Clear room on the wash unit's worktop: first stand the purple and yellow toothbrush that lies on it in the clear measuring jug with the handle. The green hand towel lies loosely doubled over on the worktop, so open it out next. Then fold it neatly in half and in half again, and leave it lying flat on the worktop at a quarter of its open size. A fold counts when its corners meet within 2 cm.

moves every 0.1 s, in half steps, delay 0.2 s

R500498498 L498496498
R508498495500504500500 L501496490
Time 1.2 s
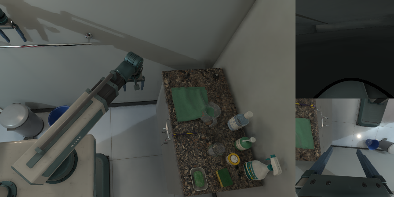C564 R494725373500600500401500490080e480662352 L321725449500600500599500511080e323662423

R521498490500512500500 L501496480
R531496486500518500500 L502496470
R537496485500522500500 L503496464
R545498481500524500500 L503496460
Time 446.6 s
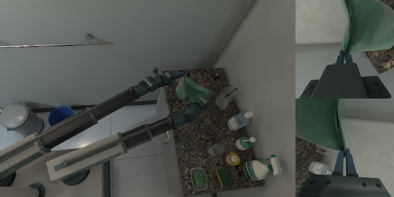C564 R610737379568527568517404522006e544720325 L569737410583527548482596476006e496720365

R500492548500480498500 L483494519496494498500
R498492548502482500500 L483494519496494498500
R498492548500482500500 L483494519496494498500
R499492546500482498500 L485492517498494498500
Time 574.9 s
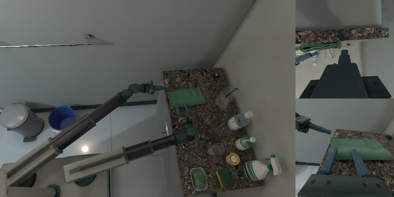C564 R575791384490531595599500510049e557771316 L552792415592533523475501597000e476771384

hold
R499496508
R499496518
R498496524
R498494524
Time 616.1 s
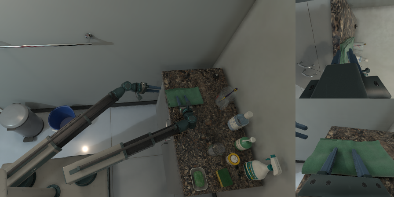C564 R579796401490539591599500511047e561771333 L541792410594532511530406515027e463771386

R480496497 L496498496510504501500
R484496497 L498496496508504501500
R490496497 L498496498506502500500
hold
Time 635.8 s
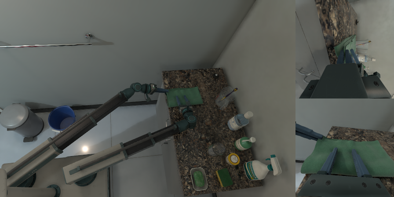C564 R579796401490539591599500511047e562771334 L556795409593536510536407504004e478771386

R512496499 L512494499
R512496501 L510494499
R510496501 L508494501
R508496499 L508494501
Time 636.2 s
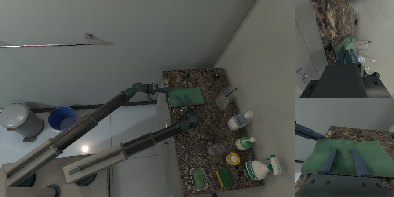C564 R582796401490539591599500511047e564771334 L559794409593536510536407504004e481771386

R508496499 L508494499
R508496501 L508494499
hold
hold
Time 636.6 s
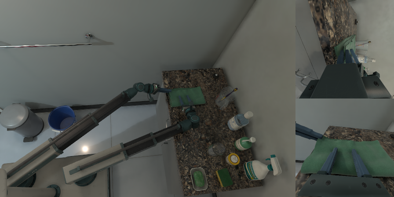C564 R584796402490539591599500511047e567771334 L561794409593536510536407504004e483771387

hold
hold
R498490498502500498500
R498482496506500498500
R498478496508500501500
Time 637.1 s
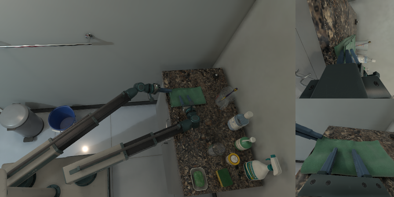C564 R584796402490539592599500511047e567771334 L561794409593536510536407504004e484771387

R498478496508500501500
R498476496508500501500 L498494500500500498500
R496476494510500501503
R496476494510500501500 L500494498
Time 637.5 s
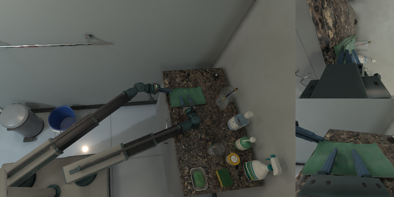C564 R584793401490534594599499511047e567771333 L561794409593536510535407504004e484771387

R497478492508500501497
R493478489508502501500 L500494498
R487478487508504501500
R481478483508506501494
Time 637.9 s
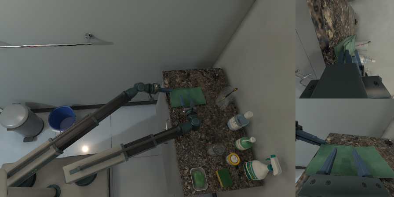C564 R584789400490528596599499511050e567771331 L562794409593536510535407504004e484771387

R476480478506510500500 L498492498
R468480474506514500493 L498492498502500498500
R464482473506516500500 L498492500
R462486475504518500494 L498492498500500498500
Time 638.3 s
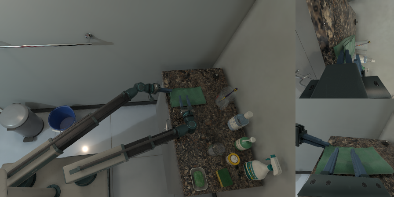C564 R580786396496522597600499504033e560771326 L562794409593535510535406504004e484771387

R459488479504518500500
R459490485502518500493 L500492500500500498500
R459494491500518500500 L500490500500500496500
R454498493498518500493 L500488498
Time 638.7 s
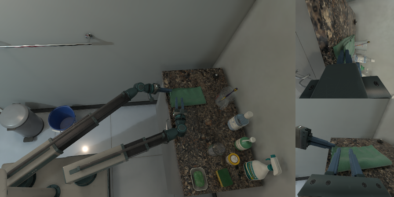C564 R571784391509519598600500491020e544771321 L562793409593534510534406504004e484771386

R453500490498520500500 L500488498500500496500
R451502490498520500496 L500486498502500496500
R451504490496518502500 L500486498502500494500
R459504491496516502497 L502486496500500494500
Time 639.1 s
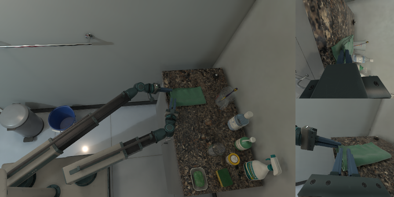C564 R561785390523521595597500476006e526771319 L562792409594532510532405504004e484771387

R469504492496516502500 L502486498500500494500
R478506494496512502500 L502484498500500494500
R486506497496508502500 L500484498500500494500
R494506498496504502500 L500484498500500494500
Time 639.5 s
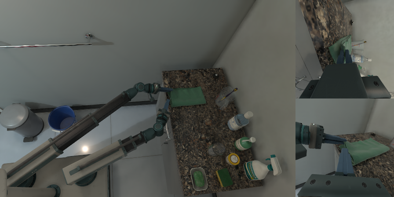C564 R553787388534524591594500465000e511771319 L563790409595529511529404503004e484771386

R498506500496504502500 L500484498500500494500
R500506504496502502500 L502484498502500494500
R500508504494502502500 L502484498502500494500
R504508504494502502500 L502484498500500494500
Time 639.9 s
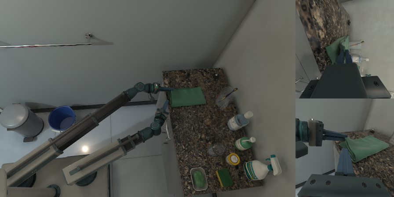C564 R552789388537527589592500461000e507771320 L563788409596526511525403503004e483771386

R504506506496502502500 L500484498500500494500
R504506506496502502500 L500484498500500494500
R506506504496500502500 L500486498500500494500
R506506504496500502500 L500486498500500494500
